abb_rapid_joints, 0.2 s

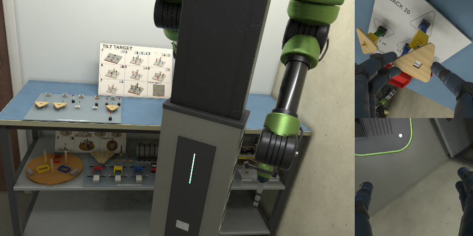R joints 0 -47 123 0 -104 0, 129 -221 758, 21 0 -98, 98 0 21, 126, tips 0 -75 146, 12 74 147, -12 74 147. L joints 8 53 48 31 -87 148, 730 242 1009, -31 -16 -94, 82 -55 -18, 47, tips 0 34 145, 12 -34 146, -12 -26 147. Torso joints 653. Base. Camera -960 -183 1509, 86 28 -42, 36 -93 12
T_ROB_R: MoveAbsJ [-0.2,-47.5,122.9,0.0,-103.5,0.0], vmax, fine, tool0;
T_ROB_R: g_MoveTo 126.1;
T_ROB_R: Set_thumb [0.0,-74.9,145.6];
T_ROB_R: Set_index [11.5,73.7,146.7];
T_ROB_R: Set_middle [-11.5,73.7,146.7];
T_ROB_L: MoveAbsJ [8.2,53.4,47.9,30.8,-87.0,148.1], vmax, fine, tool0;
T_ROB_L: g_MoveTo 47.3;
T_ROB_L: Set_thumb [0.0,34.4,144.9];
T_ROB_L: Set_index [11.5,-33.8,146.3];
T_ROB_L: Set_middle [-11.5,-26.3,146.7];
Set_torso [652.8];
Set_base [0.0,0.0,0.0];

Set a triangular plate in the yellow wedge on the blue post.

T_ROB_R: Set_index [11.5,73.6,146.8];
T_ROB_R: Set_middle [-11.5,73.6,146.8];
T_ROB_L: MoveAbsJ [9.3,55.6,41.6,31.7,-84.4,143.4], vmax, fine, tool0;
T_ROB_L: g_MoveTo 32.6;
T_ROB_L: Set_thumb [0.0,27.8,143.8];
T_ROB_L: Set_index [11.5,-28.9,145.7];
T_ROB_L: Set_middle [-11.5,-19.8,145.5];
Set_base [0.1,-0.1,0.0];
